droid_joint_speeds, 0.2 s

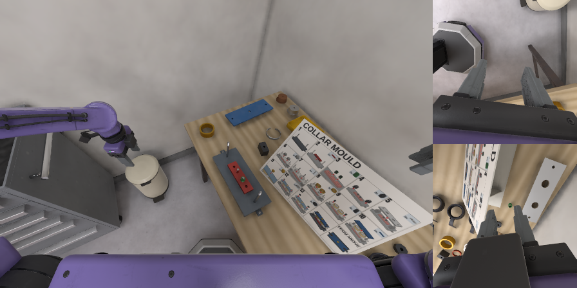R joints 164 4 -54 111 39 -71 -104, 330 -523 1138, 6 10 -99, 86 -51 0, 30. L joints 145 49 16 116 -49 -64 -39, 445 315 981, 0 -1 -100, 100 -4 0, 57. Torso joints 815. Base. Head 0 55. Camera 122 1 1520, 57 0 -82, 0 -100 0

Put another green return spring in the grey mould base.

[-0.47, 0.43, -0.46, -0.42, 0.37, -0.15, -1.18, 0.68, 0.00, 0.00, 0.00, 0.00, 0.00, 0.00, 0.00, 0.40, -0.001, 0.000, 0.000, 0.00, 0.00, 0.00]
